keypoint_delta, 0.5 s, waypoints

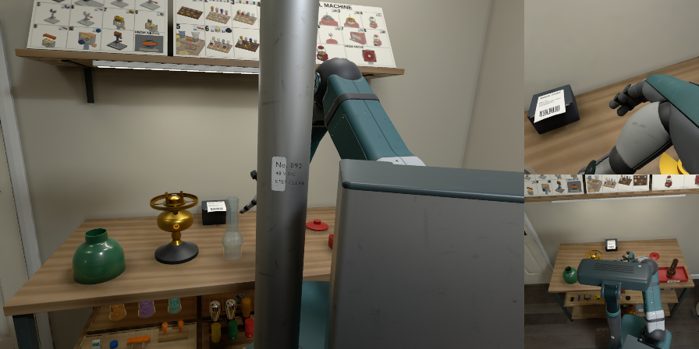R -31 353 995, -68 64 35, 45 0 89, 86, tips 16 -4 124, 22 97 125, 4 97 125. Camera 504, 1 23 97, 100 -2 0

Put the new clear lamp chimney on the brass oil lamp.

R528486471498500502509500507t500500500i500500500m500500500
